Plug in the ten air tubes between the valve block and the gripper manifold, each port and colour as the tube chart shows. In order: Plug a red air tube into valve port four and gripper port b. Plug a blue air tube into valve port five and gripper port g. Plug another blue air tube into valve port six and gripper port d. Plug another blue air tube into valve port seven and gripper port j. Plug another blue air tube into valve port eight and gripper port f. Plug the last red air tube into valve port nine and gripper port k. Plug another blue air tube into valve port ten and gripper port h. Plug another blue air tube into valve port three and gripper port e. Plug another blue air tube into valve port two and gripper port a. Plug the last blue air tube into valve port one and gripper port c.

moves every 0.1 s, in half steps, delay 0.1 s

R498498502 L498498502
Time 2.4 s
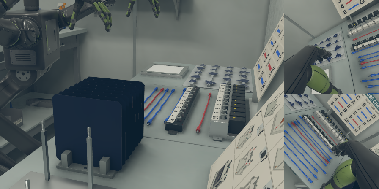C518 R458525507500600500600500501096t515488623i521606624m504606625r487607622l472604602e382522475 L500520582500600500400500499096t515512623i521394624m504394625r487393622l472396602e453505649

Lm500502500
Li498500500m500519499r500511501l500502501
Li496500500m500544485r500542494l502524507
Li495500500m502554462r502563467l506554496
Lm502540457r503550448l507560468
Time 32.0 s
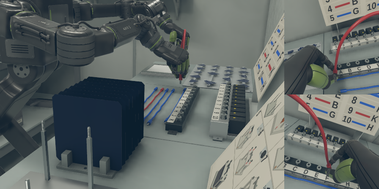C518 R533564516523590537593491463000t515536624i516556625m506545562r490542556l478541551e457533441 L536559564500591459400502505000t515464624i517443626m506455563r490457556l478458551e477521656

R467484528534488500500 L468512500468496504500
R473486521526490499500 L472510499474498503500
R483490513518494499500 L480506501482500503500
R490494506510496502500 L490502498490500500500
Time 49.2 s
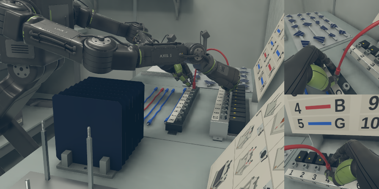C518 R578575517525573563593500464008t515530624i515563625m507543565r490542560l478540554e471539465 L547583550555576465444503417007t514469624i516437625m507457565r490457559l478459554e493542620

R482474461492502504500m500500507r500498504l501499504 L479478511524524503500r500503504l501502503
R480460457488504507500r500499505 L482476507526526505500i500501500m499500505r500501504l501501504
R476454461486504509500i500499500l500501503 L484478507528526505500r500499503l500500502
R471452471485506511500m500500502l500500501 L484478509528526505500m500500502r500500502l500500502
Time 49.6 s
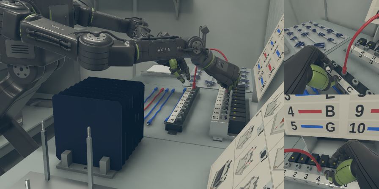C518 R574569508524578558592500461008t514530624i515564625m507543572r490540565l479539558e468534458 L543579552547584471430515430007t514469624i515437625m506457573r490460564l479461558e493537624

R457454488483506511500m499500502l500500501 L484476509526526505500r500500502l500500501
R446458505483506511500 L484476509526526505500e501464518
R439460517483506511500 L484476509526528503500e501460512
R437462523483506511500 L484476507526528505500e499466516
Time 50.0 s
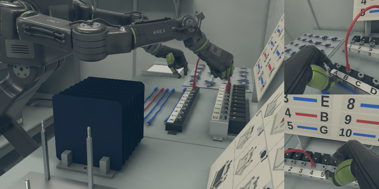C518 R563560506520587545590502456008t514530624i515563625m506543574r490540566l478539559e467527453 L539574555538591482416526453007t514469624i516437625m507457574r490460566l479461560e493529628

R435464521481506513500 L488474507526526505500e499470512
R435468521481504513500 L490472506526526505500
R433472519483504511500 L492472506528526503500
R431478515483506511500e500468500 L492474506528526503500e498484504
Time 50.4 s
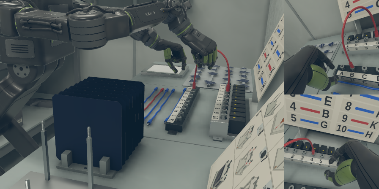C518 R551554509515593533588503452008t514530624i515563625m506543574r490540566l478539560e466520452 L537569556533594492408530474007t514469624i516437625m507457574r490460566l479461560e493522630

R428484510483506513500e498468500 L492474506526528505500e496466510
R426488508483506513500e498472500 L492472506526528505500
R424490508483506513500 L490470506526526505500
R426488508483506513500 L490472504526526505500
